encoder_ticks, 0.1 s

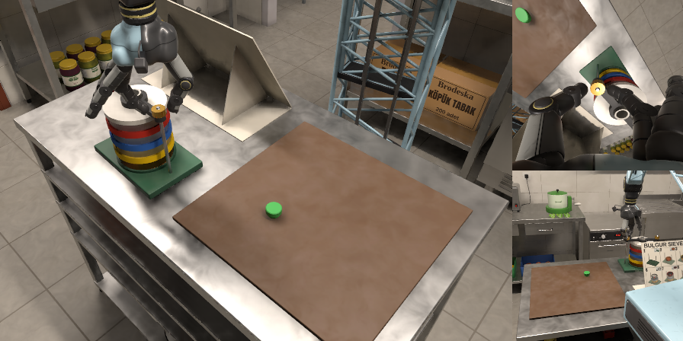R joints 2 51 -16 80 15 52 31, 832 -165 210, -1 0 -100, 60 -80 0, 34, tips 0 -30 176, 30 119 162, 0 28 178, -30 117 163. Torso joints 667. Base. Camera 1326 393 718, -60 -40 -69, -55 84 -1
2075,2625,1870,2958,2223,2637,2396,34,0,-30,176,30,119,162,0,28,178,-30,117,163,667,0,0,2048

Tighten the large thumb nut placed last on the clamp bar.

2103,2619,1915,2958,2177,2631,2236,34,0,-31,176,30,124,158,0,27,178,-30,124,158,667,0,0,2048
